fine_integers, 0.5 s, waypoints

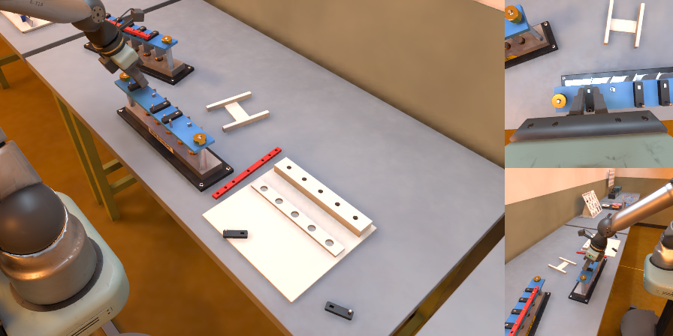R 426 313 141, 38 0 -93, 1 -100 0, 15. Camera 24 -569 782, 46 52 -72, 75 -66 -1
42637,31309,14138,-30820,-85,-6069,1537

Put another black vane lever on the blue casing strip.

42551,31354,13577,-30801,-77,-6055,33
